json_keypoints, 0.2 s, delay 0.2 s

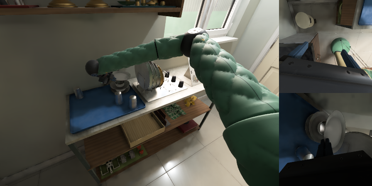R 856 20 155, 55 -43 -71, 55 -45 70, 3. L 444 529 309, 0 0 -100, 0 -100 0, 110. Base. Camera 146 -11 571, 77 -17 -62, -21 -98 1
{"right": {"points": [789.2, 71.9, 240.1, 849.2, 25.4, 146.4, 862.1, 14.9, 162.7]}, "left": {"points": [444.0, 529.4, 429.2, 443.8, 464.4, 309.2, 443.7, 594.4, 309.2]}, "base": [0.0, 0.0, 0.000]}

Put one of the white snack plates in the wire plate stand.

{"right": {"points": [727.2, 20.8, 281.1, 769.4, -11.2, 173.0, 782.1, -23.3, 183.4]}, "left": {"points": [443.5, 528.8, 429.6, 443.3, 463.9, 309.6, 443.2, 593.9, 309.7]}, "base": [0.0, 0.1, 0.000]}
